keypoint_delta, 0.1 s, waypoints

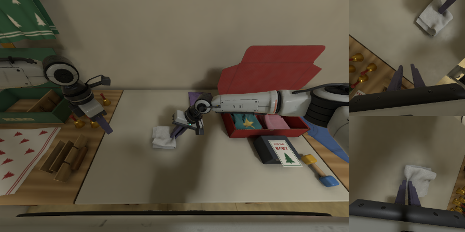R -3 529 312, -44 90 1, -90 -44 1, 8. L -287 410 277, 0 100 0, 76 0 -65, 28. Base. Head 0 50. Camera 552, 0 77 64, 100 0 0

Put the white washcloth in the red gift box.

R489440501498498498506502498 L500500500 E500500
